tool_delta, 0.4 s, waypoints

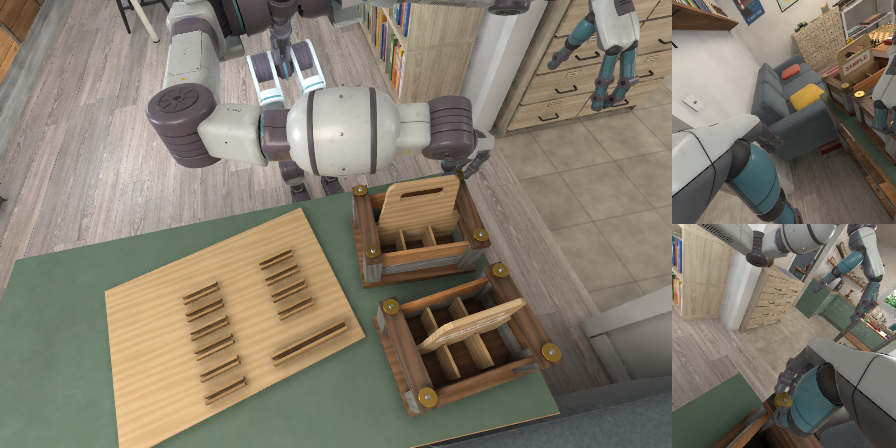R 239 610 480, 1 100 1, 84 -1 54, 17, tips 19 37 153, 34 74 154, 8 75 154. L 478 478 604, 1 100 0, -34 0 94, 119, tips 21 14 152, 30 -130 154, 6 -130 154. Camera 1523, -6 86 50, 100 7 0

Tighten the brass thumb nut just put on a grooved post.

R503500499499500561485t508526492i497489496m499485494 L500501500500500500500
